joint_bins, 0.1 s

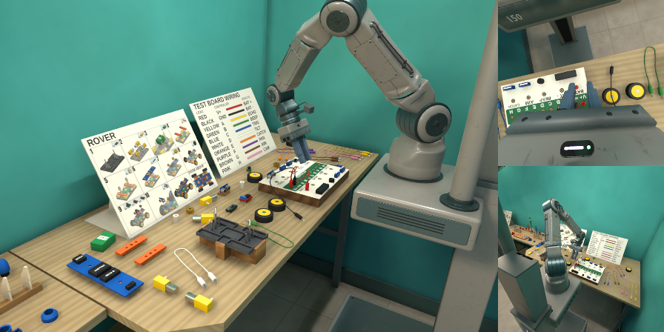R joints -45 40 -48 121 33 67 -18, 379 58 156, -47 5 -88, 14 99 -2, 21. Torso joints 536. Base. Camera -73 1168 609, 47 -80 -38, -85 -52 2

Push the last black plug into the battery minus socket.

133 132 131 126 132 134 131 50 128 128 128 128
